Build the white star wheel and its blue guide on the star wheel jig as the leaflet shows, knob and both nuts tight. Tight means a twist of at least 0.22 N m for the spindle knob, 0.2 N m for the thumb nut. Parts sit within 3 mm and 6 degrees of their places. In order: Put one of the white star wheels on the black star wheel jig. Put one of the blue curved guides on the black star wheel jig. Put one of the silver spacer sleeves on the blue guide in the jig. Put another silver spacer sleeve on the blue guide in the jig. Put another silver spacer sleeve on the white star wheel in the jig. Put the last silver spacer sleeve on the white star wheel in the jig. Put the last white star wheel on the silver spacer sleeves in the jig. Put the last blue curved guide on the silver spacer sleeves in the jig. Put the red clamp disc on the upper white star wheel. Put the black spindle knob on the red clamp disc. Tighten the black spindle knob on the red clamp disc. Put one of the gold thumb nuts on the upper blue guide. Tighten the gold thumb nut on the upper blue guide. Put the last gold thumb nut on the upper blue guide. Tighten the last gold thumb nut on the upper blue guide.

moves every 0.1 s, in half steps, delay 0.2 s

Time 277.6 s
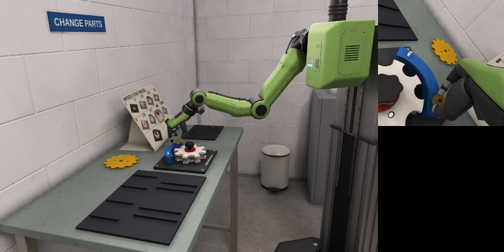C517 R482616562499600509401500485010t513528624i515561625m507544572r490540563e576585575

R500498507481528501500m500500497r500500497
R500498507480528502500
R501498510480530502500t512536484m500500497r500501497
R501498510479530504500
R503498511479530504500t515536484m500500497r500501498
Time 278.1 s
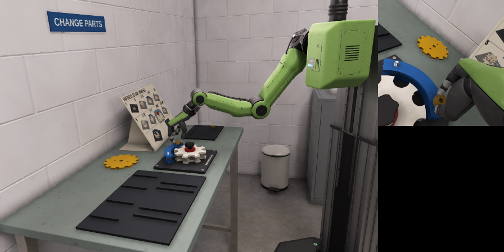C517 R482616562499599489401500513009t508529623i516561625m507544567r490541559e577586577

R503498511478530506500
R505500512477530508500t517536484m500501498r500501499
R506500510477530512500
R506502510480526511500
R504500509487514506500t518536484i506466482m500500499r500501500
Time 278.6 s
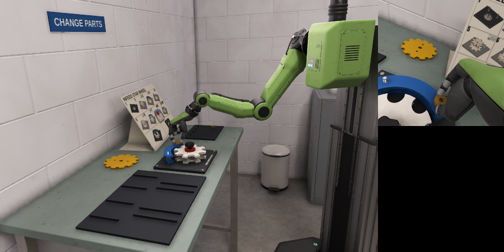C517 R482616563490596473407501536008t507529623i517561625m507544564r490542556e581588579

hold
R501500505t519536484
hold
Rt513523493i503478491
Rt502504499i500496499
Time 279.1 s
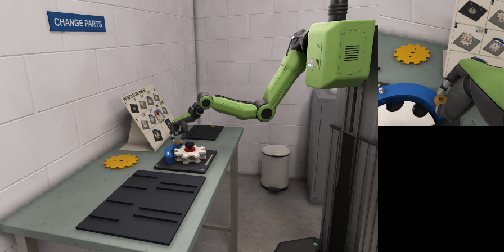C517 R482616563482592465411500546009t508530623i517562625m507545563r490543556e584589580

R500500504t499499500i499501500
Rt499497500i498502500
Rt500497500i499503500
Rt502495500i500505499m500500502r500499501
Rt505491500i499511499m500499506r500498505
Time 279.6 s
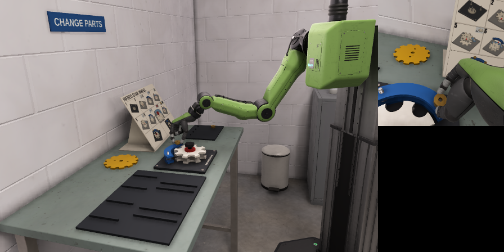C517 R482616563482592466411500546013t507527623i517564626m507545563r490543556e584589581

Rt505493501i498508500m500498507r500497507
Rt504497501m499499507r500498506
Rt503500501m499500505r500499505
Rm500501504
R500496500m500500502
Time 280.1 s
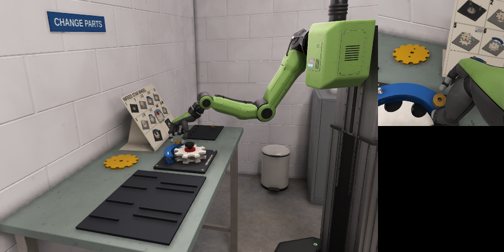C517 R482616563482592466411500546025t513519624i515574626m506543571r490540563e584590581

R502488501t501500500
R503472506501502498500m500500501
R509464524505504496500
R518472552509508492500
R528488579512512486500
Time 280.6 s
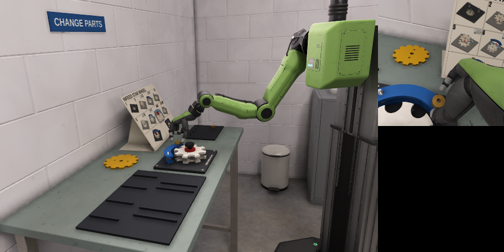C517 R483613564482592466412500547025t515519624i515575626m506543574r490540566e583589581

R534496596514516483500
R539496601516518484500
R540498602518518485500
R545500602519518483500
R546500601519518483500
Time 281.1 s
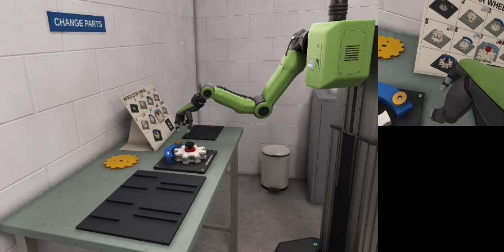C517 R490609584490597478418504557025t515519624i515575626m506543574r490540566e584588593

R547500599518518485500
R548500597518518485500
R552500597519518483500
R555498597521518484500
R557498598520518486500
